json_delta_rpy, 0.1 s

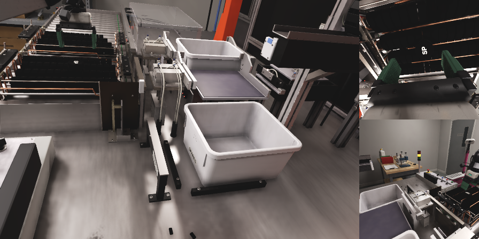R 372 -914 258, -17 0 -99, -1 100 0, 94. Camera -502 -1025 537, 79 -27 -55, -24 -96 13

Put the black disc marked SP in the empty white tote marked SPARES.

{"arm": {"position": {"x": 0.7, "y": 4.2, "z": -11.7}, "rotation": {"roll": -0.1, "pitch": 1.7, "yaw": 0.0}, "grip": 0.93}}
